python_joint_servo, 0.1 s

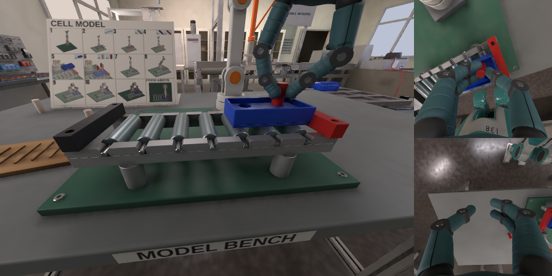R joints 95 129 -56 132 120 -89 -69, 300 -398 191, 0 0 -100, -16 99 0, 26, tips 0 -22 146, 12 21 147, -12 21 146. L joints 128 25 -83 96 -78 86 -13, 396 -91 103, 4 7 -100, -34 -94 -8, 4, tips 0 11 145, 12 -10 146, -12 -11 146. Torso joints 398. Base. Head 3 30. Camera 188 5 137, 87 5 -50, 6 -100 0
right.servo_j([1.655, 2.259, -0.980, 2.303, 2.093, -1.557, -1.200])
right.gripper.move(0.026)
right.move_thumb(0.000, -0.022, 0.146)
right.move_index(0.012, 0.021, 0.147)
right.move_middle(-0.012, 0.021, 0.146)
left.servo_j([2.241, 0.443, -1.444, 1.673, -1.362, 1.510, -0.230])
left.gripper.move(0.004)
left.move_thumb(0.000, 0.011, 0.145)
left.move_index(0.012, -0.010, 0.146)
left.move_middle(-0.012, -0.011, 0.146)
torso.move(0.398)
base.move(0.000, 0.000, 0.000)
head.move(0.060, 0.522)

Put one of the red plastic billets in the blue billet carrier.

right.gripper.move(0.025)
right.move_index(0.012, 0.020, 0.147)
right.move_middle(-0.012, 0.020, 0.147)
left.servo_j([2.240, 0.441, -1.445, 1.672, -1.363, 1.510, -0.231])
left.gripper.move(0.000)
left.move_thumb(0.000, 0.007, 0.143)
left.move_index(0.012, -0.007, 0.145)
left.move_middle(-0.012, -0.007, 0.144)
head.move(0.059, 0.520)
